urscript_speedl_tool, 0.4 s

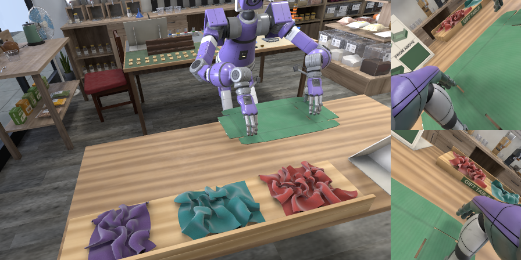R 199 603 892, -1 100 5, 17 5 -98, 96, tips 15 -12 123, 21 106 124, 4 107 125, -12 106 122. L 525 620 1050, 0 100 3, 9 -3 100, 96, tips 15 12 123, 21 -104 125, 4 -107 125, -13 -107 122. Base. Camera 658, -4 57 82, 100 7 0

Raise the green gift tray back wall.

speedl(in_tool([0.124, 0.056, -0.019, -0.04, -0.01, -0.03]), a=5) # right
rq_move(0) # right
set_thumb([0.000, 0.000, 0.000]) # right
set_index([0.000, 0.000, 0.000]) # right
set_middle([0.000, 0.000, 0.000]) # right
set_ring([0.000, 0.000, 0.000]) # right
speedl(in_tool([0.165, 0.021, 0.008, 0.06, -0.01, 0.40]), a=5) # left
rq_move(0) # left
set_thumb([0.000, 0.000, 0.000]) # left
set_index([0.000, 0.000, 0.000]) # left
set_middle([0.000, 0.000, 0.000]) # left
set_ring([0.000, 0.000, 0.000]) # left
set_base([0.000, 0.000, 0.000])
